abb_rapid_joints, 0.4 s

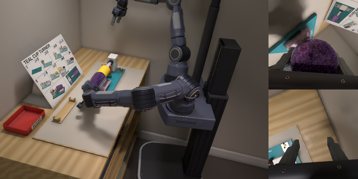R joints 40 17 36 72 -38 73 23, 518 -443 302, 30 -16 -94, -47 -88 0, 60. L joints 43 63 47 83 15 50 24, 568 106 96, 15 -94 -31, 70 -12 71, 76. Torso joints 531. Base. Camera 314 1292 892, 1 -84 -55, -99 -7 9
T_ROB_R: MoveAbsJ [39.5,17.5,36.1,71.8,-37.7,73.3,22.5], vmax, fine, tool0;
T_ROB_R: g_MoveTo 60.3;
T_ROB_L: MoveAbsJ [42.7,62.6,47.3,82.8,14.8,49.5,24.4], vmax, fine, tool0;
T_ROB_L: g_MoveTo 76.1;
Set_torso [530.9];
Set_base [0.0,0.0,0.0];

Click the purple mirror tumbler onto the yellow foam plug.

T_ROB_L: MoveAbsJ [42.4,63.4,47.7,82.6,15.1,49.9,24.1], vmax, fine, tool0;
T_ROB_L: g_MoveTo 66.1;
